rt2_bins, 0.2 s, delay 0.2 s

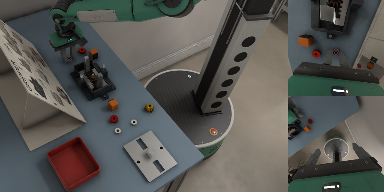R 494 -81 217, 0 0 -100, 0 -100 0, 110. L 663 106 20, -1 1 -100, 93 36 0, 22. Base. Camera 692 951 889, -24 -57 -79, -96 24 12

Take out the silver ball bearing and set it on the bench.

0 128 128 128 128 128 128 0 128 128 128 130 128 128 172 128 128 128
